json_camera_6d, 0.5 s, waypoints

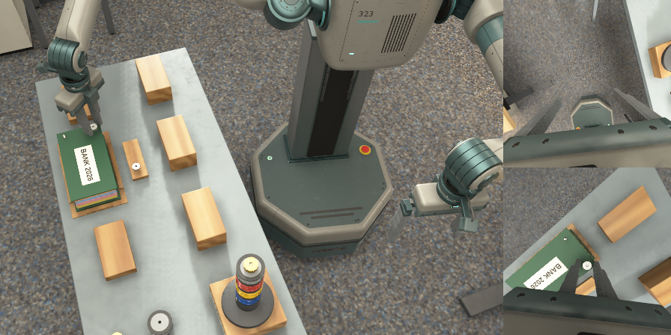R -430 -114 1375, -4 55 84, 45 -74 50, 31. L 365 133 1074, -3 54 84, -99 9 -10, 128. Base. Camera 1986, 4 -54 -84
{"right": {"position": [-0.430, -0.114, 1.375], "rotation": [-0.893, -0.395, 0.215, 0.448, -0.739, 0.503], "gripper": 0.031}, "left": {"position": [0.365, 0.133, 1.074], "rotation": [0.124, 0.837, -0.534, -0.992, 0.086, -0.095], "gripper": 0.128}, "base": [0.000, 0.000, 0.000]}

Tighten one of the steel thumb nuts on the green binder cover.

{"right": {"position": [-0.430, -0.114, 1.375], "rotation": [-0.768, 0.523, -0.370, -0.640, -0.656, 0.400], "gripper": 0.031}, "left": {"position": [0.365, 0.133, 1.074], "rotation": [0.124, 0.836, -0.535, -0.992, 0.086, -0.096], "gripper": 0.128}, "base": [0.000, 0.000, 0.000]}
